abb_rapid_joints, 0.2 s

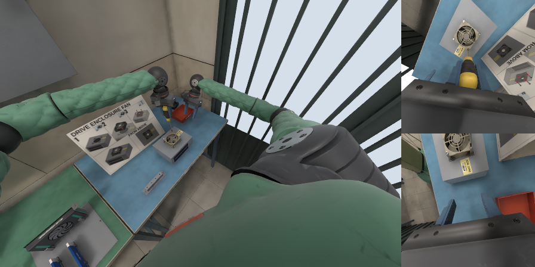R joints 27 56 -28 104 85 -94 -76, 684 -402 163, -12 41 -91, 96 28 0, 60. L joints 84 5 -92 93 84 -87 -143, 674 -251 262, -1 0 -100, 78 63 -1, 29. Torso joints 868. Base. Head -38 50. Camera 126 -55 762, 50 -39 -77, -62 -79 0
T_ROB_R: MoveAbsJ [26.8,55.8,-27.5,104.1,85.4,-94.3,-75.9], vmax, fine, tool0;
T_ROB_R: g_MoveTo 59.7;
T_ROB_L: MoveAbsJ [84.2,5.1,-92.0,93.0,83.9,-87.3,-142.7], vmax, fine, tool0;
T_ROB_L: g_MoveTo 28.8;
Set_torso [868.1];
Set_base [0.0,0.0,0.0];
Set_head [-38.0,49.9];

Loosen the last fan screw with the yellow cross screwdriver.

T_ROB_L: MoveAbsJ [84.1,5.1,-92.0,93.0,83.8,-87.2,-142.6], vmax, fine, tool0;
T_ROB_L: g_MoveTo 0.0;
